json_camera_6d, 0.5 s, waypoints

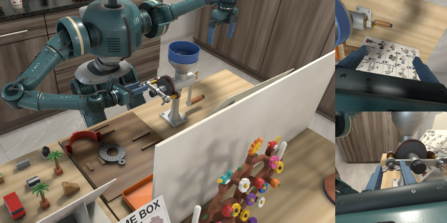R -110 -104 1259, 77 -35 54, 64 33 -70, 41. L 220 -309 1277, -7 78 62, 77 -35 54, 110. Base. Camera 1682, 7 -78 -62
{"right": {"position": [-0.110, -0.104, 1.259], "rotation": [-0.067, -0.877, -0.476, 0.639, 0.329, -0.696], "gripper": 0.041}, "left": {"position": [0.220, -0.309, 1.277], "rotation": [-0.639, -0.511, 0.574, 0.766, -0.354, 0.537], "gripper": 0.110}, "base": [0.000, 0.000, 0.000]}

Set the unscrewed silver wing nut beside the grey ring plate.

{"right": {"position": [-0.156, -0.016, 1.197], "rotation": [0.135, -0.987, -0.087, 0.806, 0.161, -0.570], "gripper": 0.035}, "left": {"position": [0.220, -0.309, 1.277], "rotation": [-0.639, -0.511, 0.574, 0.766, -0.354, 0.537], "gripper": 0.110}, "base": [0.000, 0.000, 0.000]}
